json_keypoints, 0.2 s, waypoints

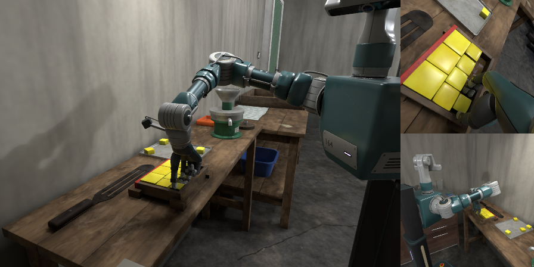R 504 -111 50, 15 29 -94, -45 -83 -33, 39, tips 15 19 125, 24 74 126, 6 73 125, -10 40 65, -22 40 58. Base. Camera 479 551 418, -6 -95 -30, -100 6 0
{"arm": {"points": [485.5, -146.4, 163.3, 517.0, -86.5, 59.8, 490.6, -135.9, 40.2], "thumb": [15.0, 19.1, 124.8], "index": [23.6, 73.6, 125.7], "middle": [6.5, 73.2, 125.3], "ring": [-9.6, 40.2, 65.2], "little": [-22.0, 40.3, 58.0]}, "base": [0.0, 0.0, 0.000]}

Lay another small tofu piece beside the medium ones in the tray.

{"arm": {"points": [485.9, -146.5, 163.7, 517.3, -86.7, 60.2, 491.1, -135.7, 40.7], "thumb": [15.2, 19.6, 124.8], "middle": [6.4, 72.9, 125.3], "ring": [-9.6, 40.0, 65.0], "little": [-21.0, 39.3, 59.8]}}
